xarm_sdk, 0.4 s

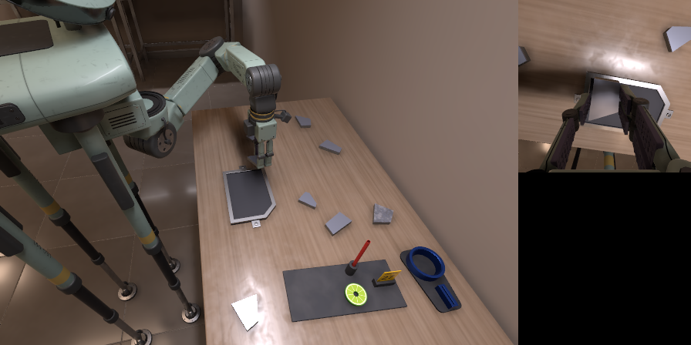R 488 -188 99, 1 0 -100, -17 -98 0, 41. Base. Camera 158 -678 650, 38 57 -72, 85 -53 2
arm.set_servo_cartesian([487.9, -187.5, 99.3, -179.9, -0.5, -10.0])
arm.set_gripper_position(289)
base.move(0.0, 0.0, 0.0)

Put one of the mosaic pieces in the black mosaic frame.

arm.set_servo_cartesian([485.0, -184.4, 92.0, -180.1, 0.0, -10.1])
arm.set_gripper_position(273)
base.move(-0.1, 0.0, 0.0)
